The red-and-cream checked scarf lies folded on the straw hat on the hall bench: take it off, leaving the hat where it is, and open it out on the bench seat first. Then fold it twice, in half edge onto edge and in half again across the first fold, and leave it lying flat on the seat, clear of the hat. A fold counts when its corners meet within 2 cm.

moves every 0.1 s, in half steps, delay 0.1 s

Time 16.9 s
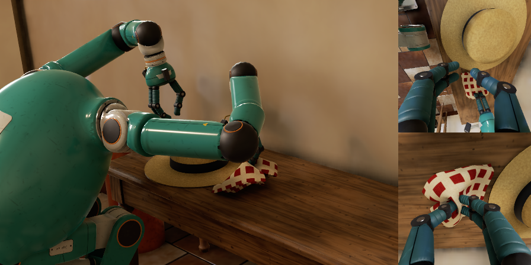C520 R519672670495600498432498573002t500479645i512497645m488498645e514632599 L471646704518598494581488558019t500519645i512483647m488483647e435603775

R453452499494498511500
R453456499497498512500
R460462498497500512500
R475476498
R491492500
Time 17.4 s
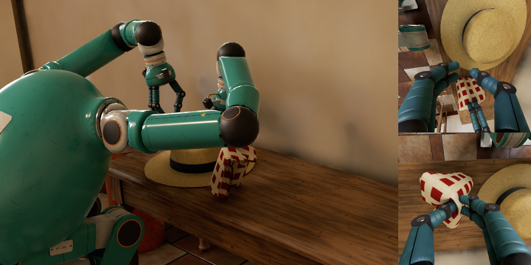C520 R506658670485599494432494573002t500479645i512497645m488498645e515624602 L471646704518598494581488558019t500519645i512483647m488483647e435603775

hold
hold
R500500500498500501500
hold
hold
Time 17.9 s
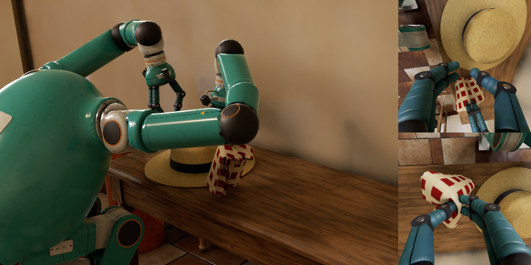C520 R506658669484598493432494573002t500479645i512497645m488498645e515623603 L471646704518598494581488558019t500519645i512483647m488483647e435603775

hold
hold
hold
hold
hold
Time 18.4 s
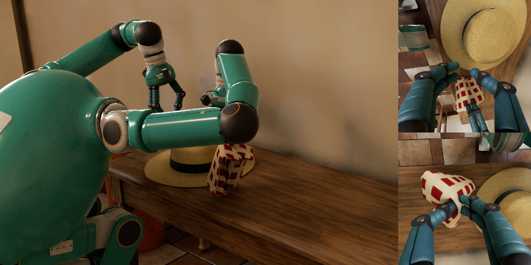C520 R506658669484598493432494573002t500479645i512497645m488498645e515623603 L471646704518598494581488558019t500519645i512483647m488483647e435603775

hold
hold
hold
hold
hold
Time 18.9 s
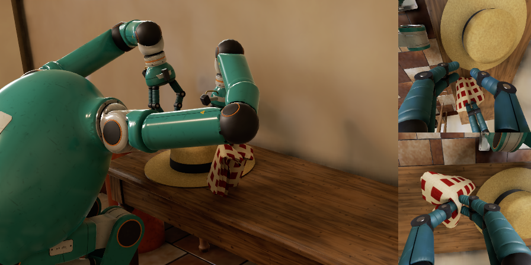C520 R506658669484598493432494573002t500479645i512497645m488498645e515623603 L471646704518598494581488558019t500519645i512483647m488483647e435603775

hold
hold
hold
hold
hold
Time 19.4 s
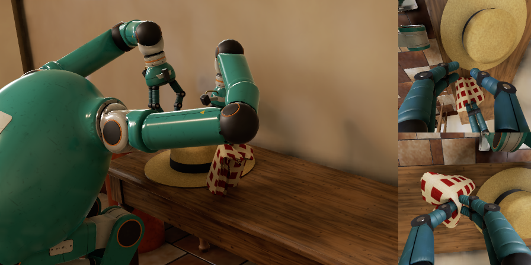C520 R506658669484598493432494573002t500479645i512497645m488498645e515623603 L471646704518598494581488558019t500519645i512483647m488483647e435603775

hold
hold
hold
R484502494498500505500
R467504489496500511500
R464506488495500513500
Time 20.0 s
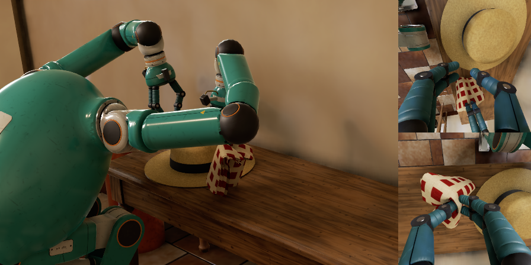C520 R504658669482598492432494573002t500479645i512497645m488498645e515624603 L471646704518598494581488558019t500519645i512483647m488483647e435603775

R471508489495500513500
R488514492495500509500
R504520498
R521524504501500497500
R536526506502500495500
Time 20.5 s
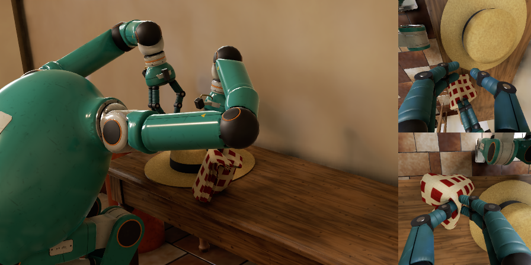C520 R499661667474596489433491574002t500479645i512497645m488498645e515626602 L471646704518598494581488558019t500519645i512483647m488483647e435603775

R543528507502500495500
R544528507503500492500
R544526507505500491500
R541526508505500491500
R538526507502500490500
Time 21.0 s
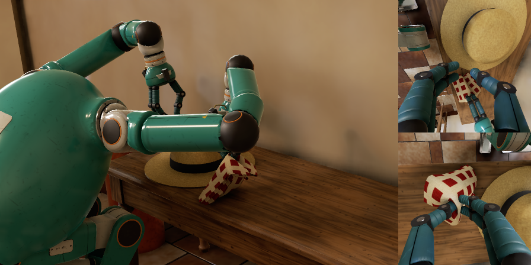C520 R510668668479597491433492574002t500479645i512497645m488498645e515628601 L471646704518598494581488558019t500519645i512483647m488483647e435603775

R538526507502500490500
R538524507505500491500
R540524506505500491500
R538526507504500489500
R538526507504500489500
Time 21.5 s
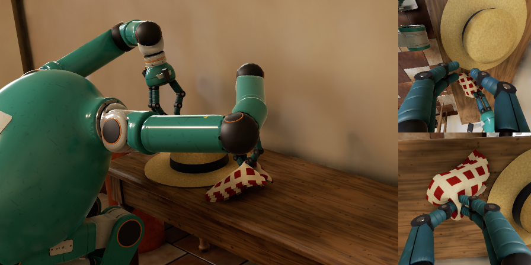C520 R520675670487599495432495573002t500479645i512497645m488498645e515629601 L471646704518598494581488558019t500519645i512483647m488483647e435603775

R538526507504500489500
R538526507504500489500
R534526507504500489500
R531526506504500489500
R525528507503500492500
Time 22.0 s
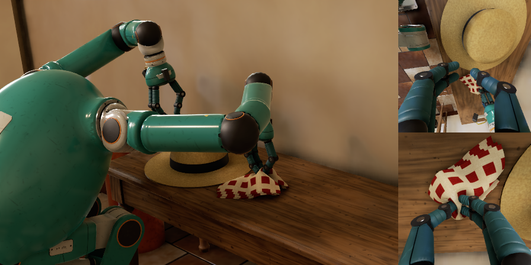C520 R531683672497600498432499573002t500479645i512497645m488498645e515629601 L471646704518598494581488558019t500519645i512483647m488483647e435603775

R516528506
R507524506
R502518504
R499510503
R498504501
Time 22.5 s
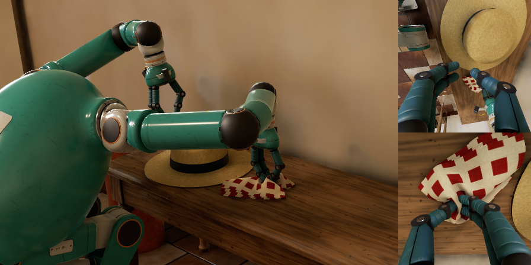C520 R534689674499600499432500573002t500479645i512497645m488498645e515626602 L471646704518598494581488558019t500519645i512483647m488483647e435603775

hold
hold
R496500502500486500500
R494500501500472500500
R494500501500468500500
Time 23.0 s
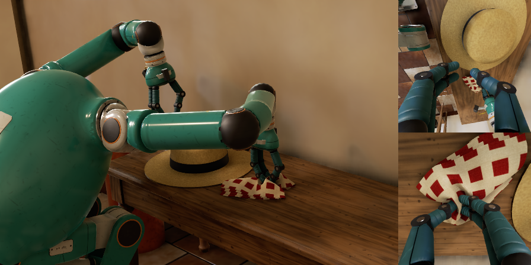C520 R534690674500600499429500570002t500479645i512497645m488498645e515626602 L471646704518598494581488558019t500519645i512483647m488483647e435603775

R492500501500468500500
R492500501500468500500
R494500501500468500500
R495500502500466500500
R493500503500468500500
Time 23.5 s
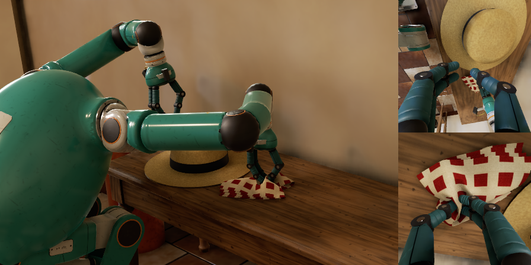C520 R532690674500600499411500546002t500479645i512497645m488498645e515628602 L471646704518598494581488558019t500519645i512483647m488483647e435603775

R492500501500468500500
R492502501500468500500
R492500501502468499500
R494500501500470500500
R496500500500480500500
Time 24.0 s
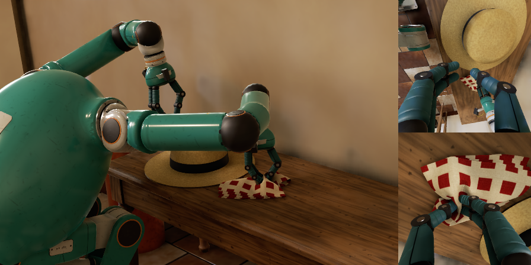C520 R530690675500600500401500517002t500479645i512497645m488497645e515629601 L471646704518598494581488558019t500519645i512483647m488483647e435603775

hold
hold
hold
hold
R490480498506514499500
R483460497512528497500
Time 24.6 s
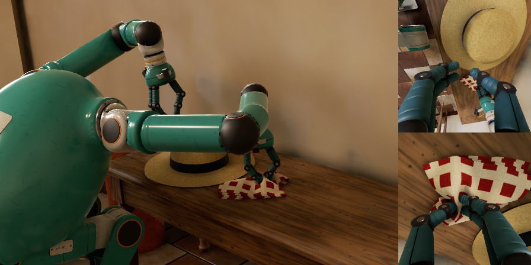C520 R529690675500600500400500508001t500479645i512497645m488497645e515629601 L471646704518598494581488558019t500519645i512483647m488483647e435603775

R480452494515534495500
R478452494516534497500
R475456493514530498500
R473460494513524499500
R473462494512522501500
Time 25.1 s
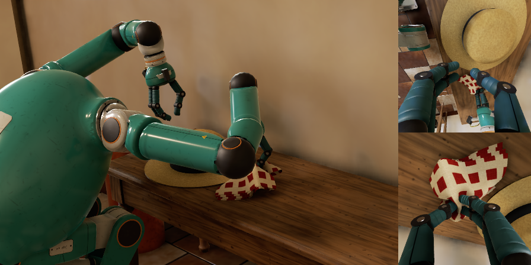C520 R524678674505599513407500536001t500479645i512497645m488497645e512642596 L471646704518598494581489558019t500519645i512483647m488483647e435603775

R473464494512522501500e491504489
R472464495513522501500e487498482
R472466495513524501500e488500483
R473468494514526502500e489506485
R474470492514526502500e486502484
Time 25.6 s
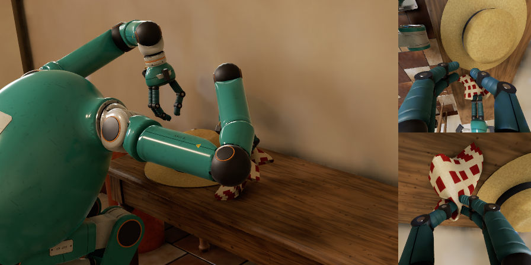C520 R517668672509597523417495555001t500479645i512497645m488497645e509644592 L471646704518598494581489557019t500519645i512483647m488483647e435604775

R474470492515528504500e485500480
R477472493515526504500e484500479
R485484496510516502500e489496490
hold
hold
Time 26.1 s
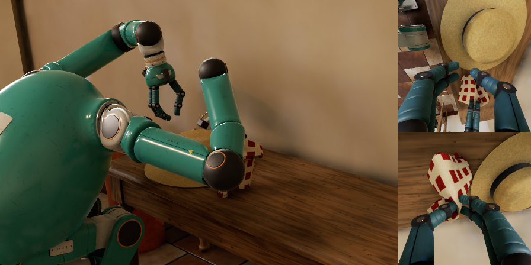C520 R511661671513593533431485571001t500479645i512497645m488497645e505645588 L471646704518598494581489558019t500519645i512483647m488483647e435604775

hold
hold
hold
hold
hold
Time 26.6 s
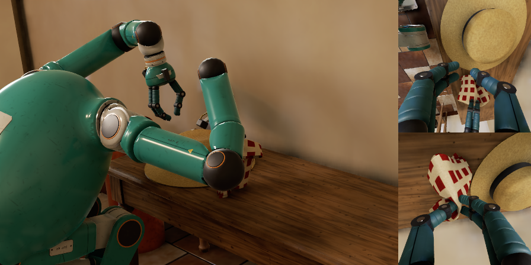C520 R511661671513594533431485571001t500479645i512497645m488497645e505644588 L471646704518598494581488558019t500519645i512483647m488483647e435603775

hold
hold
hold
hold
hold
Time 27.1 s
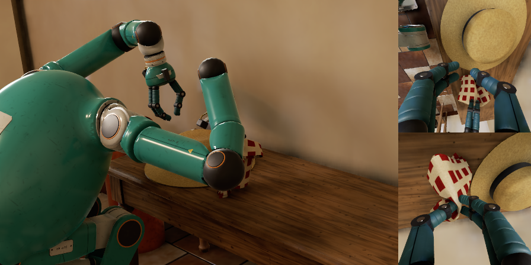C520 R511661671513594533431485571001t500479645i512497645m488497645e505644588 L471646704518598494581488558019t500519645i512483647m488483647e435603775

hold
hold
hold
hold
hold
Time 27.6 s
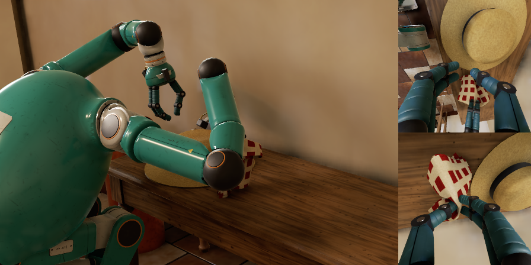C520 R511661671513594533431485571001t500479645i512497645m488497645e505644588 L471646704518598494581488558019t500519645i512483647m488483647e435603775

hold
hold
hold
hold
hold
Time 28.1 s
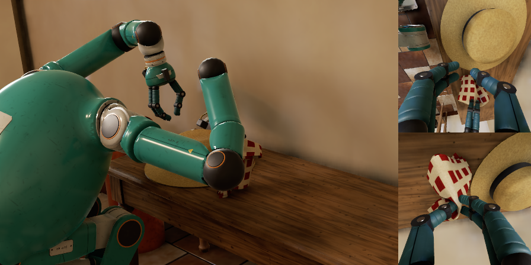C520 R511661671513594533431485571001t500479645i512497645m488497645e505644588 L471646704518598494581488558019t500519645i512483647m488483647e435603775

hold
hold
hold
hold
hold
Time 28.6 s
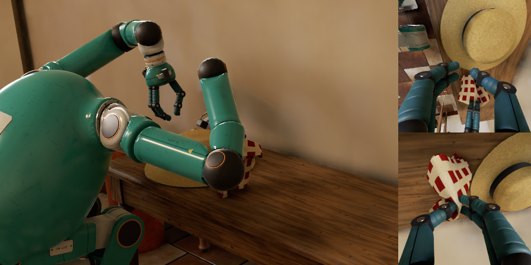C520 R511661671513594533431485571001t500479645i512497645m488497645e505644588 L471646704518598494581488558019t500519645i512483647m488483647e435603775

hold
hold
hold
hold
hold
